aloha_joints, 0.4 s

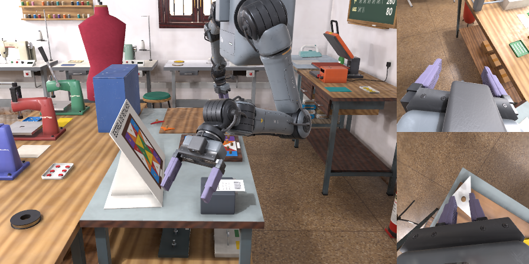R joints -13 78 -98 39 7 31 66, -109 -853 895, -24 -14 -96, -51 86 0, 30. L joints -24 -5 41 134 0 -64 16, 306 563 1096, 49 59 -64, 77 -64 0, 94. Torso joints 597. Base. Camera 388 1268 1489, -14 -93 -34, -99 16 0
[-0.414, -0.088, 0.721, 2.345, -0.008, -1.118, 0.278, 1.00, -0.223, 1.368, -1.703, 0.681, 0.124, 0.543, 1.153, 0.32, 0.597, 0.000, 0.000, 0.000]

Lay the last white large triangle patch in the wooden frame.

[-0.415, -0.087, 0.720, 2.345, -0.006, -1.118, 0.277, 1.00, -0.230, 1.287, -1.689, 0.566, 0.116, 0.576, 1.157, 0.32, 0.597, 0.000, 0.000, 0.000]
